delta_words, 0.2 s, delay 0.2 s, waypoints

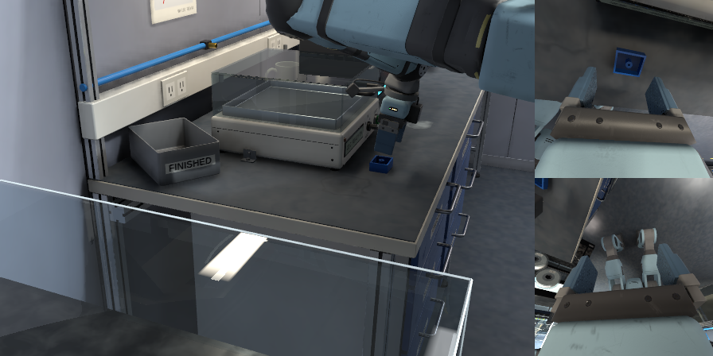R 481 250 1171, 0 100 0, 93 0 36, 94. L 260 430 1208, -14 99 6, 41 0 91, 77. Camera 499, 0 39 92, 100 0 0

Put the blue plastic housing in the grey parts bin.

R away 1 L right 1 down 3 away 1
